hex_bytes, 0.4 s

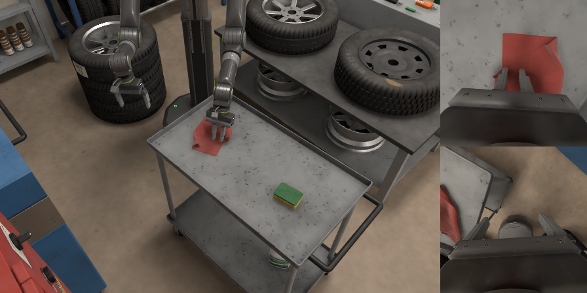R -388 1079 1180, 8 100 -4, -97 9 21, 110. L -43 1195 1088, -13 95 -29, -91 0 40, 24. Camera 2001, -2 76 66, 100 3 0

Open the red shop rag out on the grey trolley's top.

7FC8037FD8008008000007EC8018668177E97EBD2E
